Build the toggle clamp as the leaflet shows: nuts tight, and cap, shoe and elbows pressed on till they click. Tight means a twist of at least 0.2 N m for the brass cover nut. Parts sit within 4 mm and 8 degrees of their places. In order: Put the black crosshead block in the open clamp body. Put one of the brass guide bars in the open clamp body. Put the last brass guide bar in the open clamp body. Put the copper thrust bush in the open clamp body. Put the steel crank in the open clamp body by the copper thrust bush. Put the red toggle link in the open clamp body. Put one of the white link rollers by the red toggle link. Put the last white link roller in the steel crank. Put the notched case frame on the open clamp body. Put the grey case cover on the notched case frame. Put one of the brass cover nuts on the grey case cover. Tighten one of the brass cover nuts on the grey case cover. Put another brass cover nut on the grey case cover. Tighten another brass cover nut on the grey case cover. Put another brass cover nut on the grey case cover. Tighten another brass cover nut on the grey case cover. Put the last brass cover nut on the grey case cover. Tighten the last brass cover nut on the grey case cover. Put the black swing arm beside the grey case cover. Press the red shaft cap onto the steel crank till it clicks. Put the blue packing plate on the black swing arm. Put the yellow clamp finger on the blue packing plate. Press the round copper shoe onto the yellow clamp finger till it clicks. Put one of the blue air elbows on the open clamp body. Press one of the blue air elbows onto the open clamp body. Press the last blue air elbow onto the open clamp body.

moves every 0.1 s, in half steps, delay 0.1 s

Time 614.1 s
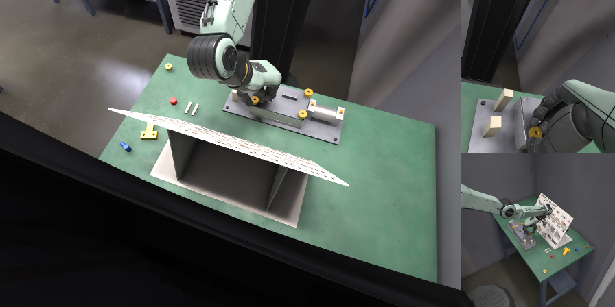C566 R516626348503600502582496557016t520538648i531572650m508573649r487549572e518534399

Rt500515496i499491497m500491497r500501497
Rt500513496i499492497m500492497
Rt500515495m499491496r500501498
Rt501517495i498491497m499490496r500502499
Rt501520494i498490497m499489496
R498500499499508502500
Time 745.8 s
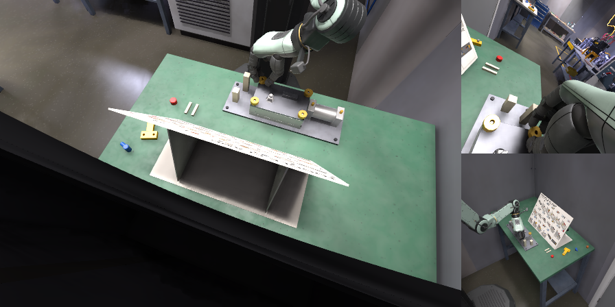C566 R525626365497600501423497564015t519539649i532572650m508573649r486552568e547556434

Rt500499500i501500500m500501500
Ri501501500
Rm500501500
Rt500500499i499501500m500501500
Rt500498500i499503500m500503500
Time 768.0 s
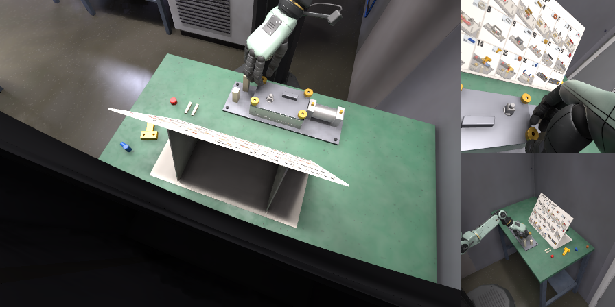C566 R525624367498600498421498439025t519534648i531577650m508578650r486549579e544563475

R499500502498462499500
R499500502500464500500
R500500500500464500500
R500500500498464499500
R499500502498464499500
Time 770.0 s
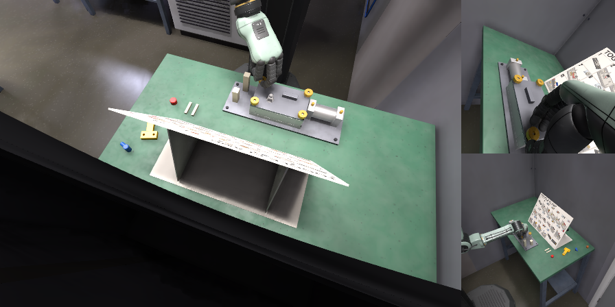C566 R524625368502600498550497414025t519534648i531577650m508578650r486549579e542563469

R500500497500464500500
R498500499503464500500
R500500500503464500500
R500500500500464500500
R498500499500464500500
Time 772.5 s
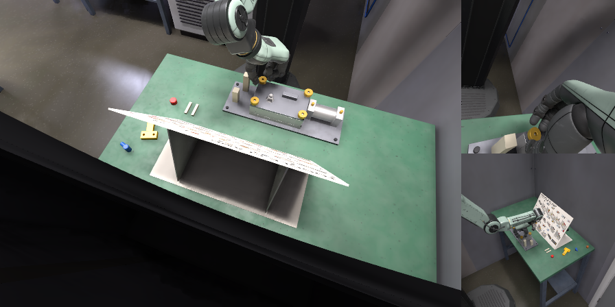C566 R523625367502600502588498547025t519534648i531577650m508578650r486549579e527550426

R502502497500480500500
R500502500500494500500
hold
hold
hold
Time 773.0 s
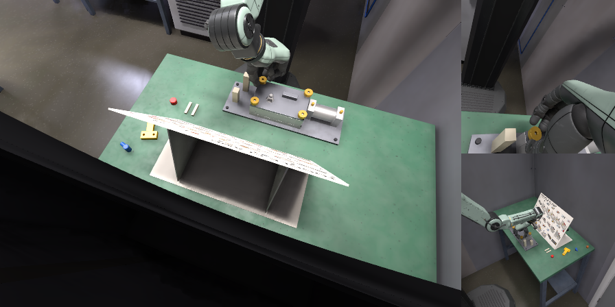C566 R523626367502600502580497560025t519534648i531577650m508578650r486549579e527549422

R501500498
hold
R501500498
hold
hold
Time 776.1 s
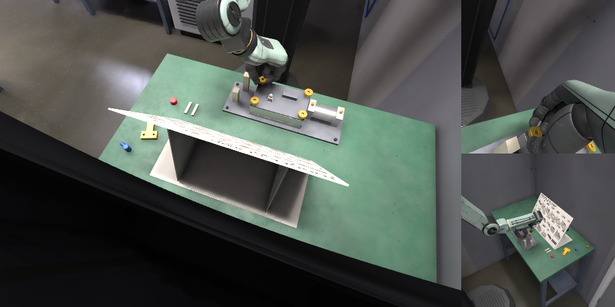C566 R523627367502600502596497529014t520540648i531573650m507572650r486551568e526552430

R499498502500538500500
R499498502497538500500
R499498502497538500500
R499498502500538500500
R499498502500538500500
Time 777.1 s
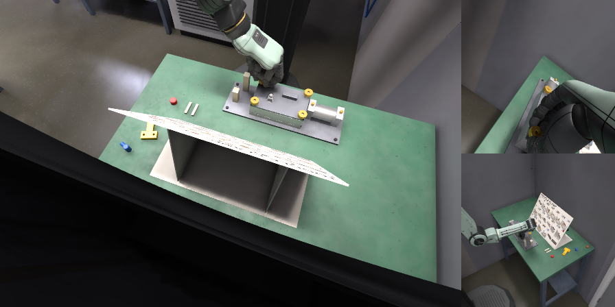C566 R523627368503600500591498459014t520540648i531573650m507572650r486551568e532560450

R499498502500538500500t500519494r500501499
R499498502499536502500
R499498502499536502500
R500498500499538502500
R500498500499538502500
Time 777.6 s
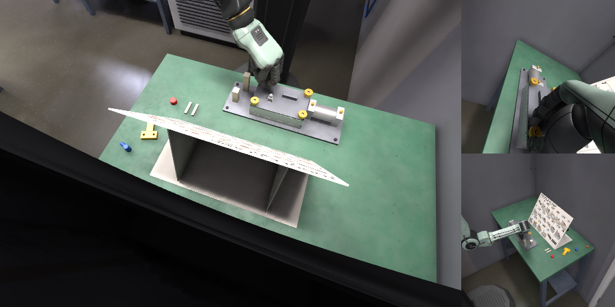C566 R524627368503600499571498430014t519540648i531573650m507573650r486552567e538563461

R499498502497538500500
R499498502498538499500
R500498500500536500500
R499498502499536502500
R499498502499538502500
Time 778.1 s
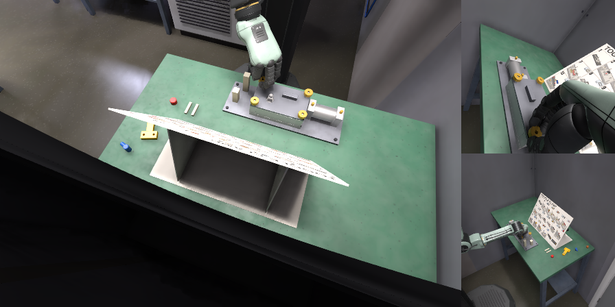C566 R524627368503600498545497411014t519540648i531573650m507572650r486552567e543563471

R497498500500538500500
R497498500500536500500
R500498500499536502500
R500498500499538502500
R497498500500538500500
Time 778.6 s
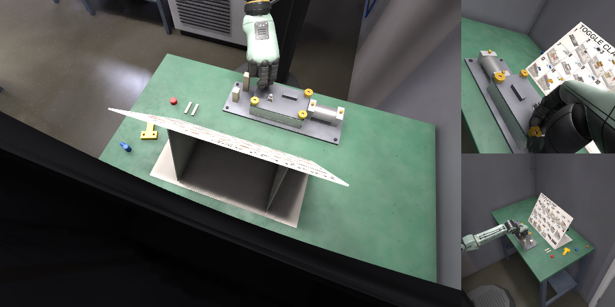C566 R525627368501600498507497400014t519540648i531573650m507572650r486552567e546563479

R497498500500536500500
R497498500500536503500
R497498500500536503500
R497498500500536500500
R497498500500538500500
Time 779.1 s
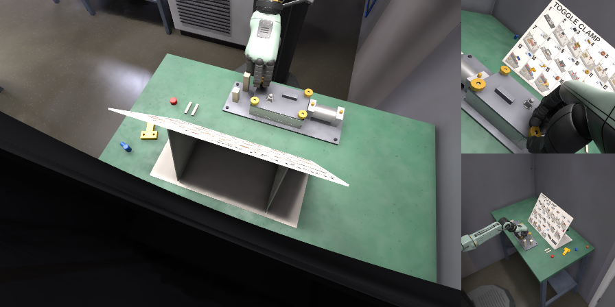C566 R525627368500600497475498403014t520540648i531573650m507572649r486552567e546563483

R497498500500538500500
R499498502502536501500
R499498502502536501500
R497498500502538501500
R497498500502538501500t499520493i498490497m500491497
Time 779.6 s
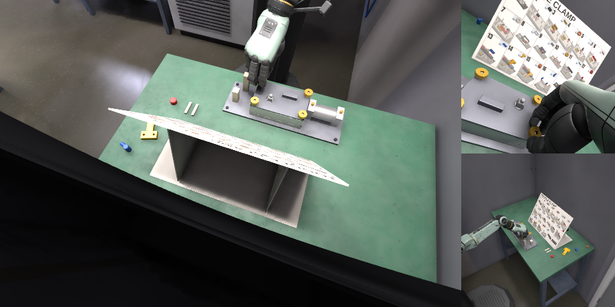C566 R525627367499600497442497418014t520540648i531573650m507572649r486552567e544563481

R497498500500536500500
R497498500500536500500
R497498500502538501500
R499498502503538500500
R499498502503538500500
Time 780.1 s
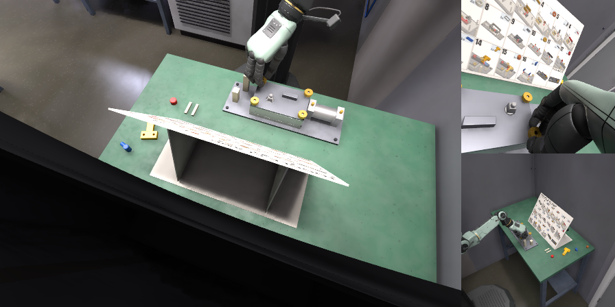C566 R525626367498600497415497447014t519539648i531572650m508571650r486552567e544563474

R499498502503538500500
R499498502503538500500
R499498502502536501500
R499500502502536501500
R499500502501538498500
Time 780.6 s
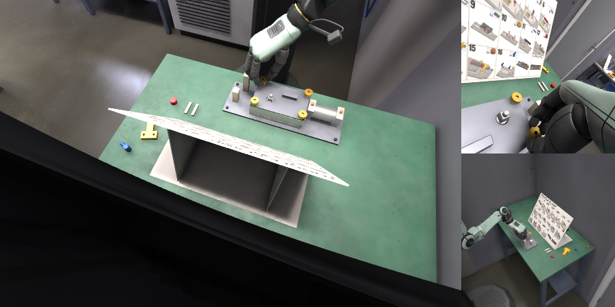C566 R525626366497600498403497477014t519539648i531572650m508572650r486552567e545563463

R499498502501538498500
R499498502503536500500
R499500502503536500500
R499500502501538498500
R499500502501538498500
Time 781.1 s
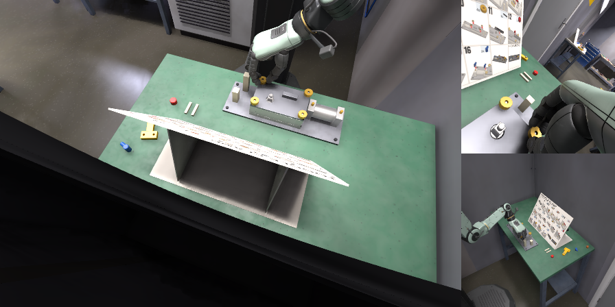C566 R525626366497600499401497516014t518539648i531572650m508572650r486552567e547561451

R499498502503538500500
R498498503503536500500
R498500503501534498500
R498498503501522498500
Rt502521493m500491496
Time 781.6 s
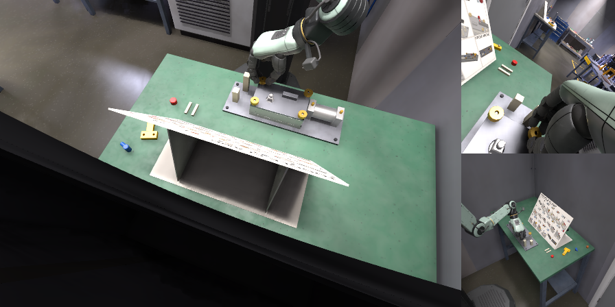C566 R525627365497600500413497549014t518539648i531572650m508572650r486552567e547558440

hold
hold
R499500502500516500500
R499498502500528500500
R499498502500520500500
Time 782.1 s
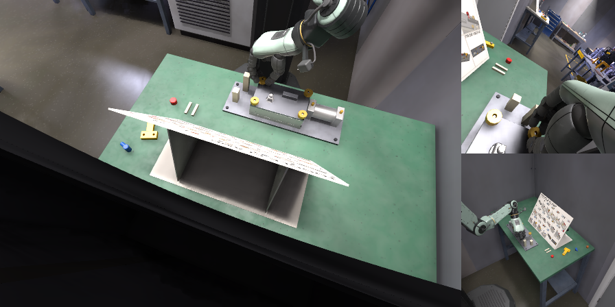C566 R525626365497600501418497557014t519539648i531572650m508571650r486552567e547557437

hold
hold
Rt501516495i499493498m500493497
Rt500506498i500498499m500498499
Rt500499500i500501500m500501500
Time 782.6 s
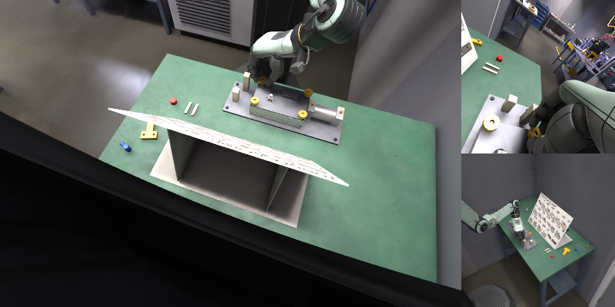C566 R524626365497600501423497564014t519539648i531572650m508571650r486552567e547556434

hold
Ri499501500m500501500
Rt500500499i500501500m500501500
Rt500498500i500503500m500503500
Rt500498500i500504500m500503500
Rt500498500i500502500
Rt500499500i500501500m500503500r500499504
Rt501501500m500502500r500497507
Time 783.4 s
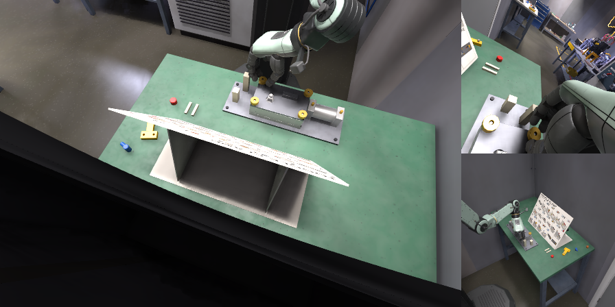C566 R524626366497600501423497564024t519534648i531577650m508576650r486552567e547556434

Rr500497508
Ri500501500r500498507
Rr500500505
Rr500500504
R500500500500498500500
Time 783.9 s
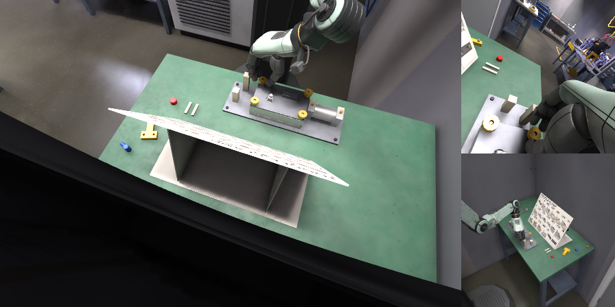C566 R524626366497600501423497564024t519535648i531578650m508578650r486548577e547556434

R500498500500484500500
R499494502500470500500
R500492503500464500500
R502492501500462500500
R500496500500462500500
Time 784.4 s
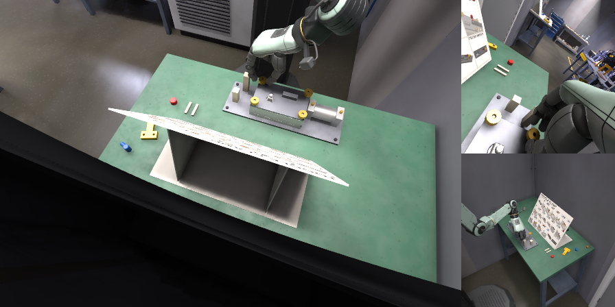C566 R525625366497600501412497548024t519535648i531578650m508578650r486548580e547558440

R500500500500464500500
R500502500500464500500
R500500500497464500500
R500500503497464500500
R500500503500464500500
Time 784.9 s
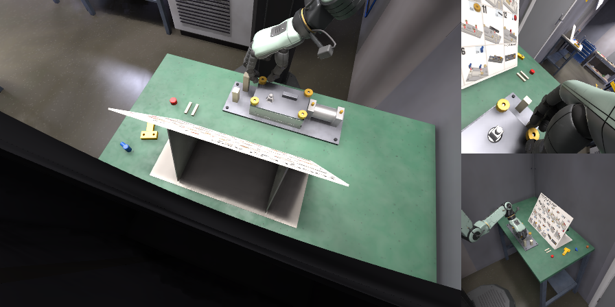C566 R525625366497600500401497513024t519535648i531578650m508578650r486548580e546561452

R499500502500464500500
R500500500498462499500
R500500500498462499500
R499500502499464502500
R500500503499464502500
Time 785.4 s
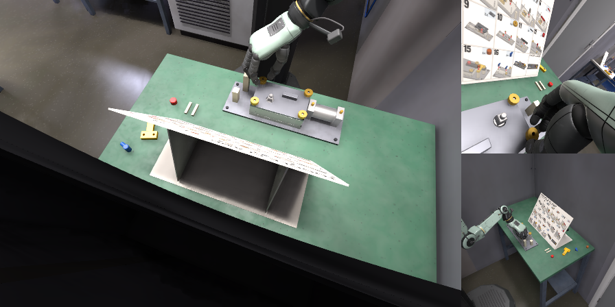C566 R525625366498600499403498477024t519535648i531578650m508578650r486548580e545563464

R502500501498464499500
R500500500498464499500
R499500502500464500500
R499500502499464502500
R499500502497464500500
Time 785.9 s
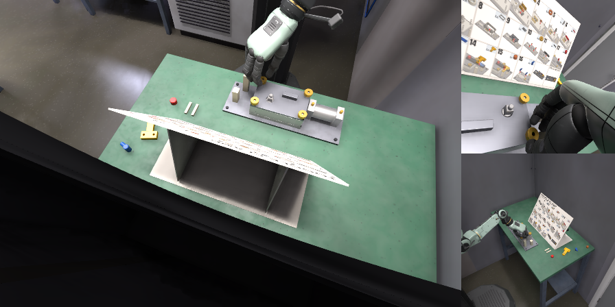C566 R525625367498600499417498445024t519535648i531578650m508578650r486548580e544563474

R500500500498462499500
R500500500500464500500
R497500500500464500500
R497500500498464499500
R500500500498464499500
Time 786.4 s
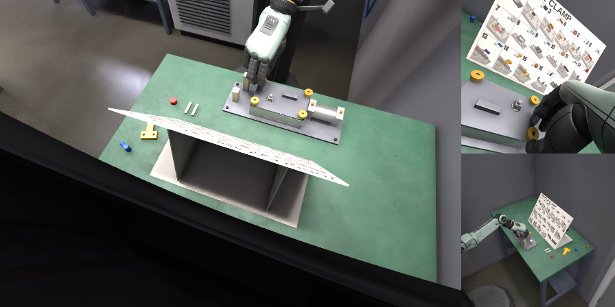C566 R525625367499600498442498419024t519535648i531578650m508578650r486548580e545563481

R500500500500462500500
R499500502500462500500
R499500502500464500500
R500500500498464499500
R500500500498464499500
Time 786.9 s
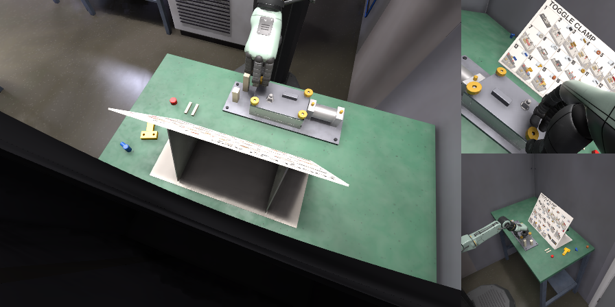C566 R525625368500600498474498403024t519535648i531578650m508578650r486548580e546563483

R499500502500464500500
R499502502500462500500
R498500499500462500500
R498500499500464500500
R500500500501464498500
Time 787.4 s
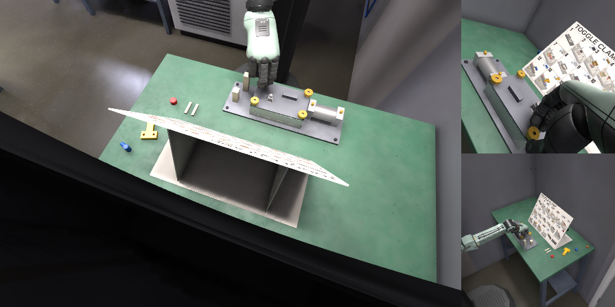C566 R525625368501600497506497400024t519535648i531578650m508578650r486548580e546563479

R500500500501464498500
R498500499500462500500
R497500500502462501500
R498500499502464501500
R498500499500464500500
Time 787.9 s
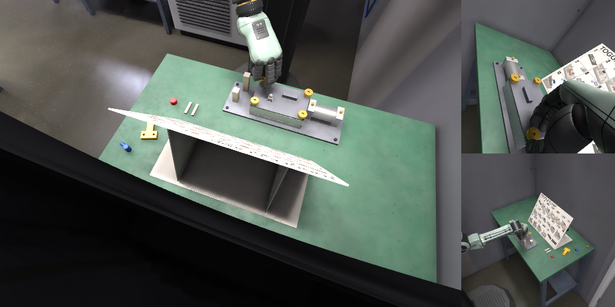C566 R524625368502600497541497409024t519535648i531578650m508578650r486548580e543563471

R500500500501464498500
R500498500501464498500
R498500499500464500500
R498500499502464501500
R500500500503462500500
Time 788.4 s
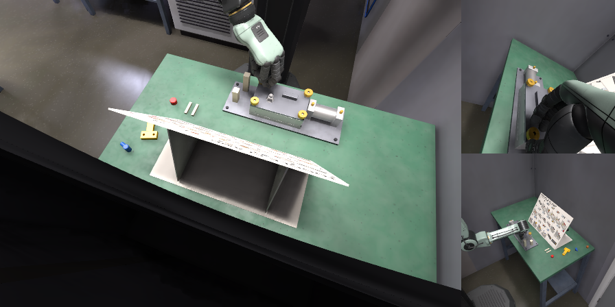C566 R524625368502600498573497432024t519535648i531578650m508578650r486548580e538563461

R500500500501462498500
R498500499501464498500
R498500499500464500500
R500500500500464500500
R500498500502464501500
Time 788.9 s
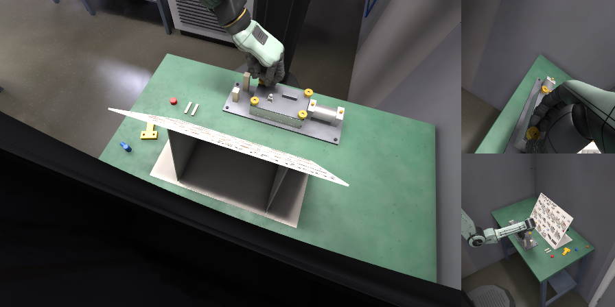C566 R523625368503600499592497462024t519535648i531578650m508578650r486548580e532560450

R500498497502464501500
R500500497501464498500
R501500498501462498500
R500500500500464500500
R500498500500464500500
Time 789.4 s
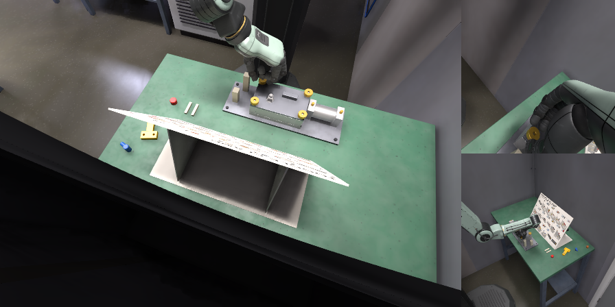C566 R523625367503600500600497497024t519535648i531578650m508578650r486548580e528557439

R500500500502464501500
R500500497502464501500
R501502498500462500500
R501504498500462500500
R500504500502466501500
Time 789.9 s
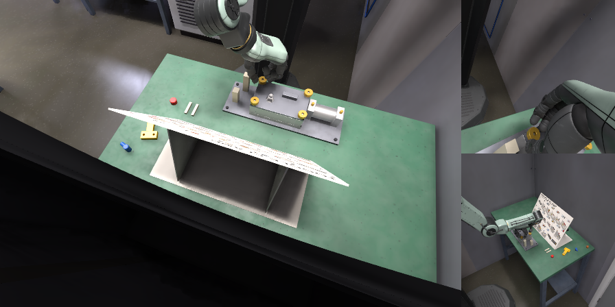C566 R523625367502600501596498529024t519535648i531578650m508578650r486548580e527552430

R500502500502480501500
hold
hold
R500498500
R500500500500498500500
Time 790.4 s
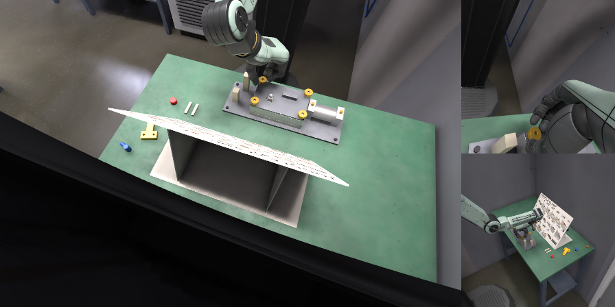C566 R523626367502600502588498548024t519535648i531578650m508578650r486548580e527550425

R500502500500484500500
R501504498500472500500
R501504498500480500500
hold
hold
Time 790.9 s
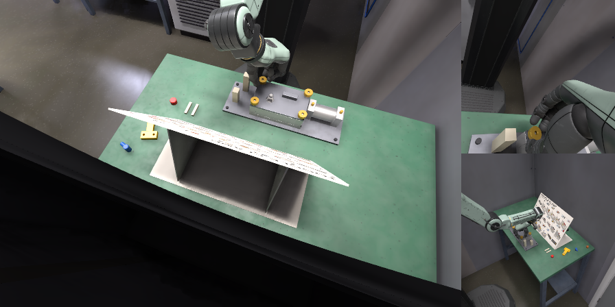C566 R523627367501600502580498559024t519535648i531578650m508578650r486548580e527549422

hold
Rt500503500i500497500m500496499
R501500498t500504500i500496500m500494499
Rt500504500i500495500
Rt500499500i500495500m500501500
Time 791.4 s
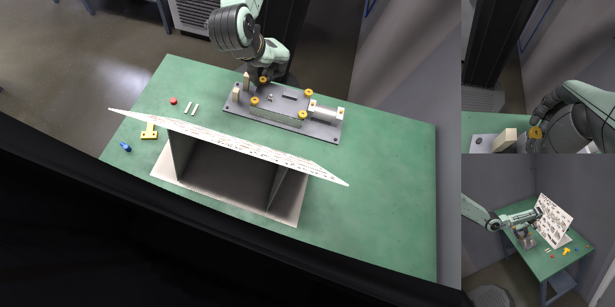C566 R523626367501600502580498559020t520537649i531575650m508575650r486548580e527549422

Rt500503499i499499499m500498499
R500500500t501512496i499496498m500494497r500500497
Rt501517495i499494498m500492497r500500496
Ri499493498
Rr500500497
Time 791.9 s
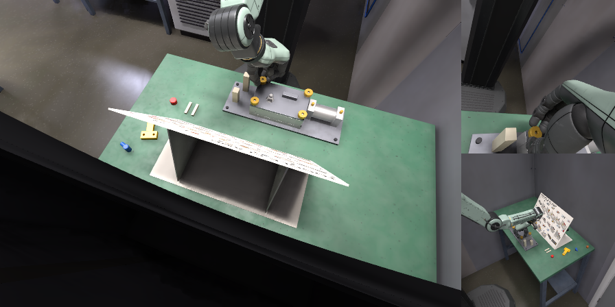C566 R523627366501600502580498559016t520539648i531573650m508574649r486548576e527549422

Rr500500497
Rr500500497
Rr500501497
Rr500501497
hold
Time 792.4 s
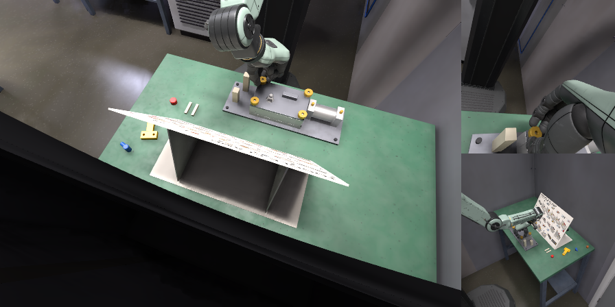C566 R523627366501600502580498559016t520539648i531573650m508574649r486549572e527549422

Rr500501497
hold
R500500500500508500500
R500500500500524500500r500502499
R502498501500534500500
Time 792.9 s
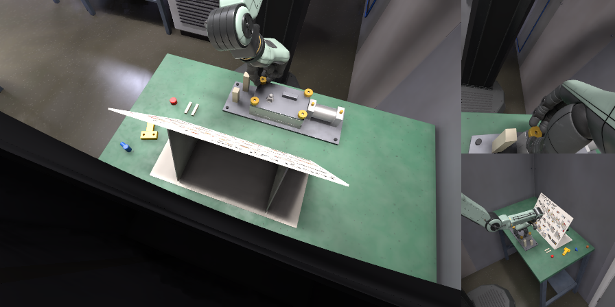C566 R523627367501600502583498555016t520539648i531573650m508574649r486550568e527549423

R502498501500536500500
R500500500498536499500
R500500500498538499500
R500498500500538500500t501514496
R500500500500536500500
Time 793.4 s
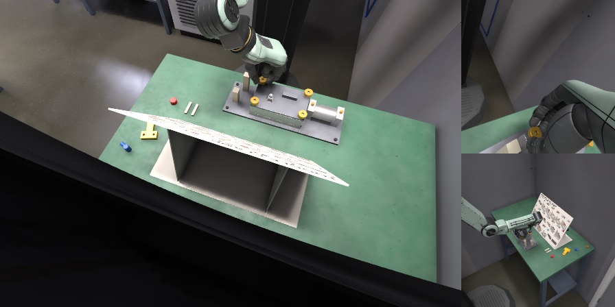C566 R523626367502600501597497522016t519539648i531573649m508574649r486552568e526553431

R500500500500536500500
R500498500500538500500
R500500500498538499500
R500500500497536500500
R500498500499536502500
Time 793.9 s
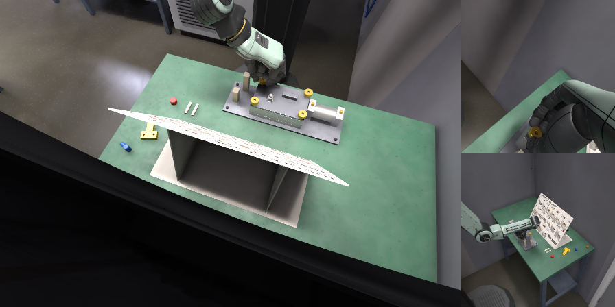C566 R523626368503600501599497486016t520539648i531573649m508574650r486552568e528557441

R500500500500536500500
R500500500500536500500
R500498500500538500500
R500500500498538499500
R500500500497536500500
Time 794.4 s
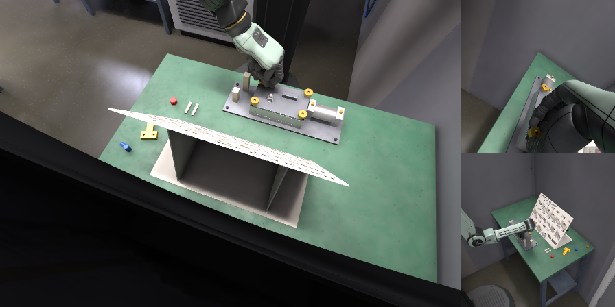C566 R523626368503600500590498456016t519539648i531573649m508574650r486552568e533561451

R500500500499536502500
R500500500500536500500
R500500500500536500500
R500500500499538502500
R500500500499538502500
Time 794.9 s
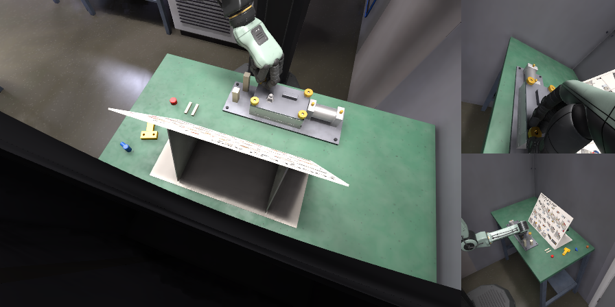C566 R524627368503600499566497425016t519539648i531573649m508574650r486552568e538563462

R500500500500536500500
R500500500500536500500
R500500500499536502500
R499500502499538502500
R499500502500538500500
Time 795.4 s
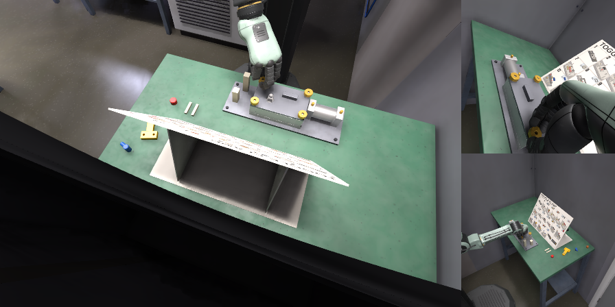C566 R524627368502600498535498406016t520539648i531573649m508574650r486552568e544563472

R500500500500536500500t502515495m499491496
R498500499499536502500t502517495i499493498m499490496
R498500499499536502500t502515495i499494498m500491496r500500499
R500498500500536500500t501517495i499493498
R500500500500538500500t501519494i498492497m500490496
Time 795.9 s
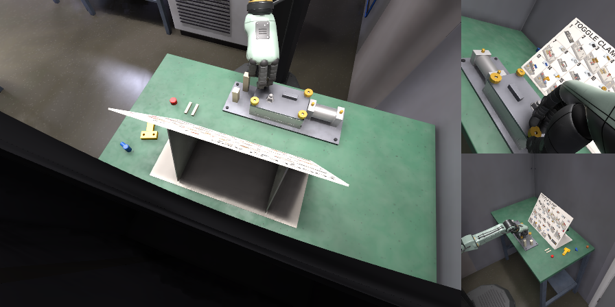C566 R525626368501600498500498400015t520539648i531573649m508574649r486552567e546563479

R500500500500538500500t501520493i498491497m499489495
R500498500500536500500t502520493
R500498500500536500500
R497500500499538502500
R499500502499538502500
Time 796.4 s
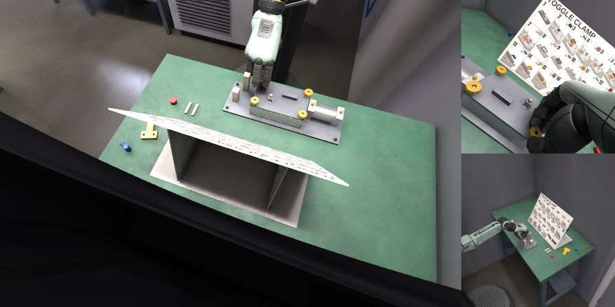C566 R525627368500600497465498407015t520539648i531572649m507573649r486552567e546563483

R500498500500536500500
R500498500501536498500
R500498500500538500500
R500500500502538501500
R498498499502536501500
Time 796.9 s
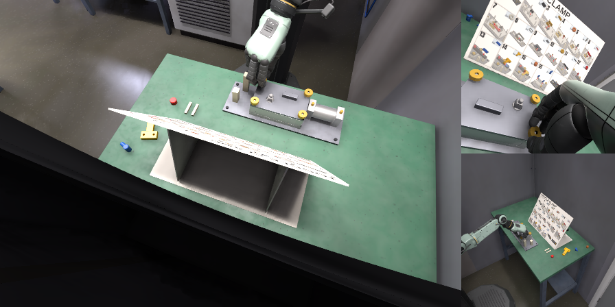C566 R526627367499600497434497425014t520540648i531572649m507573649r486552567e544563481

R498498499500536500500
R500500500500538500500
R500500500501538498500
R498498499501536498500
R498498499502536501500
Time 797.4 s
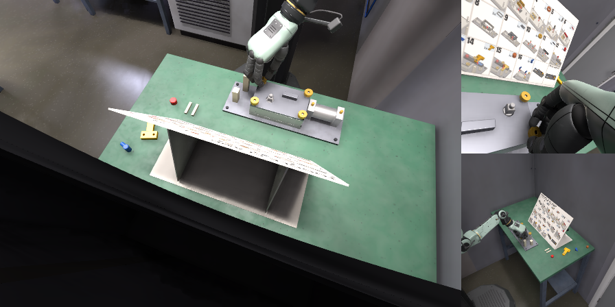C566 R526627367498600497412497453014t519540648i531572649m507573649r486552567e544563473

R500500500502538501500
R499500502501538498500
R497500500501536498500
R498498499503536500500m500491497
R500498500503536500500
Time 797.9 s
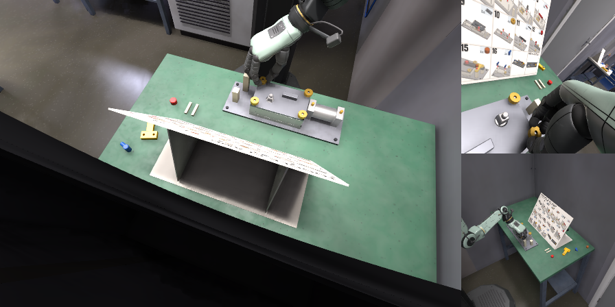C566 R525627366498600498401497484014t519540648i531572649m507572649r486552567e545563462

R499500502500538500500
R497500500500538500500
R497500500501536498500
R499500502501536498500
R499500502501538498500
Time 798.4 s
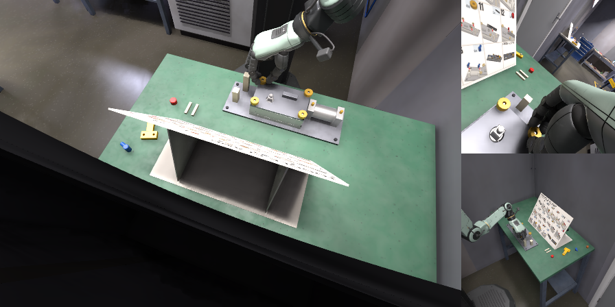C566 R525627366497600499402497520014t519540648i531572649m507572649r486552567e547561450

R497500500501538498500
R497500500501536498500
R499500502503528500500
hold
hold
